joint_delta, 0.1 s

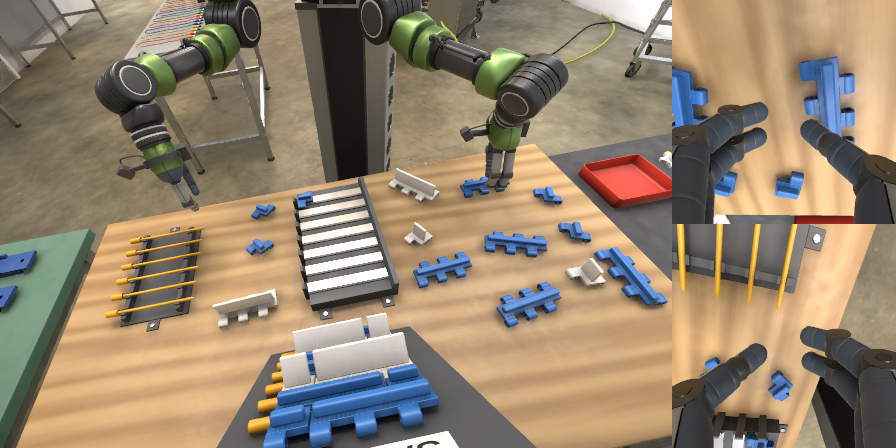R joints 0 -6 105 26 -75 131, 458 -182 122, -6 -7 -100, -68 -73 9, 27, tips 0 -22 145, 12 21 146, -12 21 146. L joints 56 -19 108 -25 -111 -47, 179 431 75, 11 7 -99, -97 -21 -13, 26, tips 0 22 145, 12 -21 147, -12 -21 147. Torso joints 793. Base. Camera 778 328 576, -57 -29 -77, -35 93 -10

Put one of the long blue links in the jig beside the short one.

R500500500500500500499t500500500i500499499m500499499 L575496462508505520500t500501500i500500500m500500500 B500500500
